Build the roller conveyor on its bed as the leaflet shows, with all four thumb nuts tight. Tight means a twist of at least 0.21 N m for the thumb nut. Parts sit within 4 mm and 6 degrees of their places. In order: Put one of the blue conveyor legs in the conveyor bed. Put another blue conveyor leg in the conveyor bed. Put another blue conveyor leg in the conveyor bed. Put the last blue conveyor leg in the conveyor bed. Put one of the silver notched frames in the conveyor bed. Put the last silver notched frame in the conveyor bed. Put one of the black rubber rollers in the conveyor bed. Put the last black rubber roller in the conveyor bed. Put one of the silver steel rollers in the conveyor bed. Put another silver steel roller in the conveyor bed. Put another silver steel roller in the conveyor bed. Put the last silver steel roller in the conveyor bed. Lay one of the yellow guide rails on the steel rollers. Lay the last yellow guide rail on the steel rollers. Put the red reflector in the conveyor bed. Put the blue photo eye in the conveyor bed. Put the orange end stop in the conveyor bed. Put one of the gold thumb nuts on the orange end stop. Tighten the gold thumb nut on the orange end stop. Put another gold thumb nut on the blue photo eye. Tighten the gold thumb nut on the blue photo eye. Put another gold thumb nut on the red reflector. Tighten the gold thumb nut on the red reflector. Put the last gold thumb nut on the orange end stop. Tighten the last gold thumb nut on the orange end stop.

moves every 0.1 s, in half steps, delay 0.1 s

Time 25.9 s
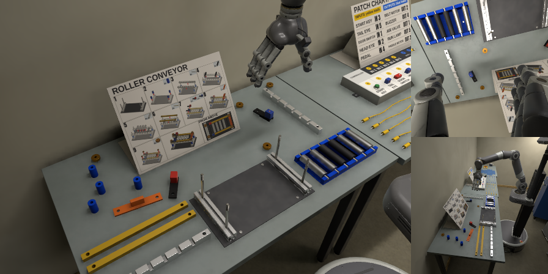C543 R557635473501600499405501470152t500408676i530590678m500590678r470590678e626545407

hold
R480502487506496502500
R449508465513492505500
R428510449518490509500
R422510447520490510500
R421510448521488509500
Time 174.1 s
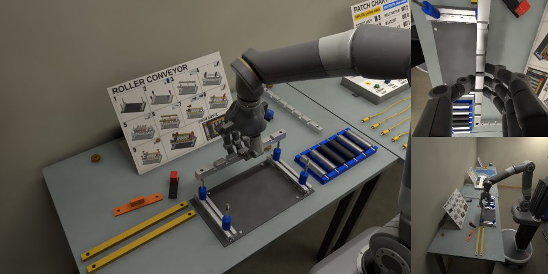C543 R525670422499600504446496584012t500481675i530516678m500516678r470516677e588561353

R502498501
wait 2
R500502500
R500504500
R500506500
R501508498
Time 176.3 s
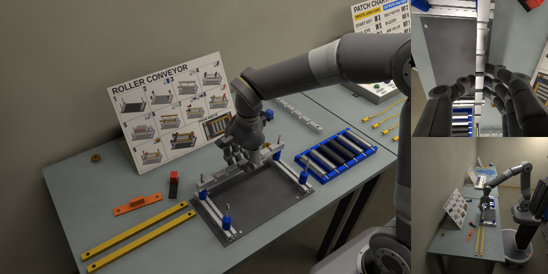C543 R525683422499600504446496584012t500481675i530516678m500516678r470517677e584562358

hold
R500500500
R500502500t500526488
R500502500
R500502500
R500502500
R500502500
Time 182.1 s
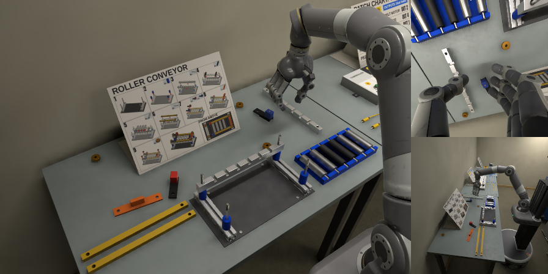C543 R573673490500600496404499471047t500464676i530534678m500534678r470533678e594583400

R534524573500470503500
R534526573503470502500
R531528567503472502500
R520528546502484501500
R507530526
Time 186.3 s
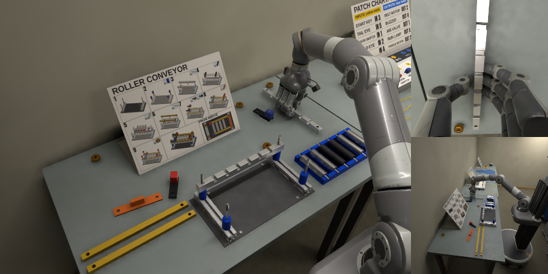C543 R583702514498600497416497446012t500479675i530515678m500515678r470514678e598610421

R500488500
R499482502
R498480499m500484493
R498470499
R498458499
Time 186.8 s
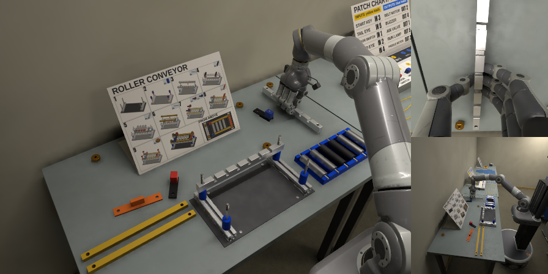C543 R583699514498600497416497446012t500479675i530515678m500514678r470514678e598609421

R498452499
R501452496
R501442486500506500500
R501428476500514500500
R502420468500516500500
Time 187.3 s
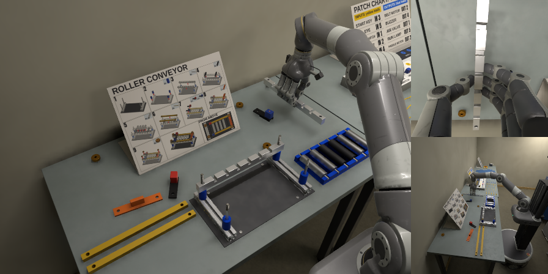C543 R583685512498600497414497449012t500479675i530515678m500514678r470514678e598601416

R502422468499516502500
R499422469499516502500
R496426466500518500500
R483452451500524500500
R468480437498532499500
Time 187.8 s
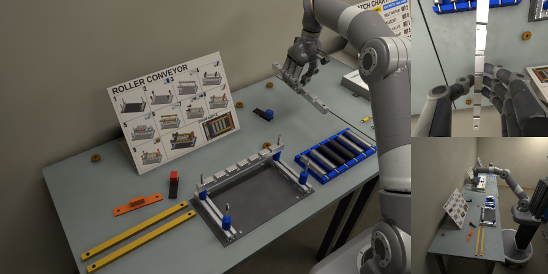C543 R582665503497600498407497464012t500479675i530514678m500514678r470514678e597587404

R459494430497536500500
R459492430499536502500
R459492430500534500500
R459492430498534499500
R456492430498536499500
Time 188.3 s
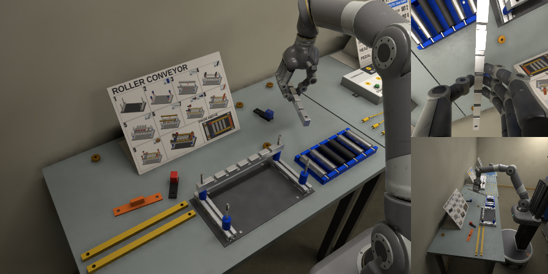C543 R571663483496600499400496497012t500479675i530515678m500514678r470514678e593574387

R460490431500536500500
R460490428499534502500
R462494429497534500500
R460494431497536500500
R460492431500536500500
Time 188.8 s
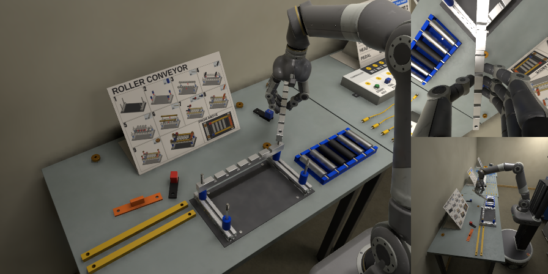C543 R559662464496600500405496531012t500479675i530515678m500514678r470514678e591566371

R462492429500534500500
R462492429497534500500
R462494429497536500500
R460494428500536500500
R457492428500534500500
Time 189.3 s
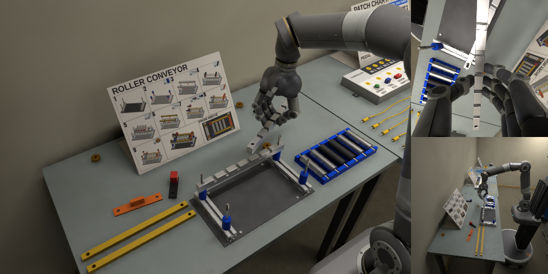C543 R548661444496600501421496562012t500479675i530515678m500514678r470514678e592561357

R456492430498534499500t500527487m500483493r500484493
R457492431497536500500
R462494432499532502500
R478500437500520500500
R495508445
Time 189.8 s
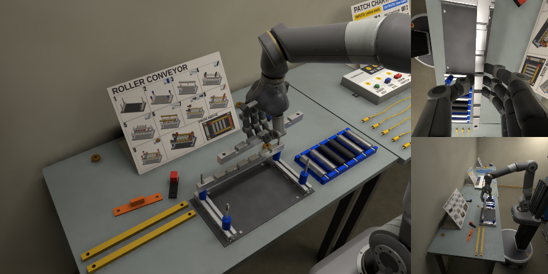C543 R537660425496600502444496583012t500479675i530515678m500514678r470514678e594559346

R504512447
R504512447
R501510447
R501510447
R502512446
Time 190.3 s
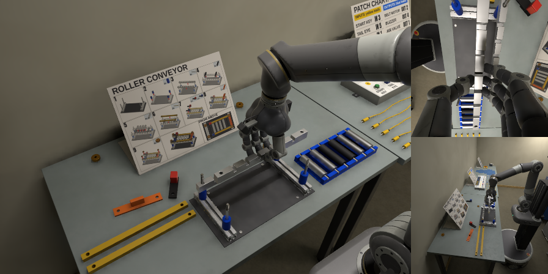C543 R537664411497600502446496584012t500479675i530514678m500514678r470514678e599558336

R502510448
R501504470
hold
hold
hold
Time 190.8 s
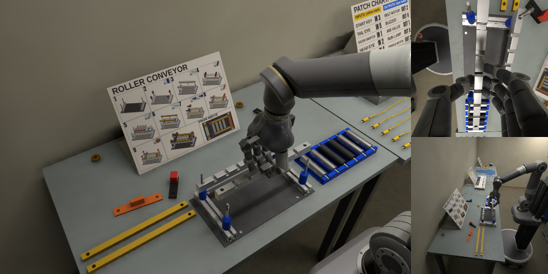C543 R538666402497600502445496584012t500479675i530514678m500514678r470514678e601558332

hold
R505500494
R511502486
R512502481499500502500
R511502483
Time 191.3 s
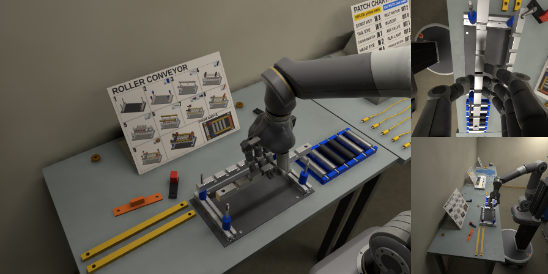C543 R539666400497600502445497584012t500479675i530514678m500514678r470514678e603558330

R511504486
R510502485
R506500489
hold
hold
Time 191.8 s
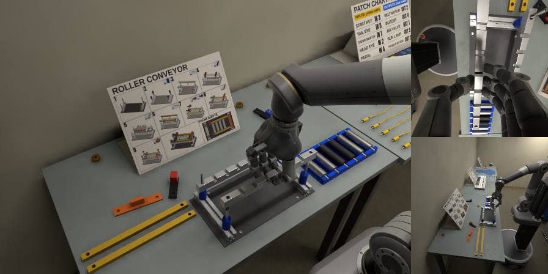C543 R541667397496600502445497584012t500479675i530514678m500514678r470514678e604558328

Rt500527488m500482492
hold
R500500500
hold
R502502501
R502502501
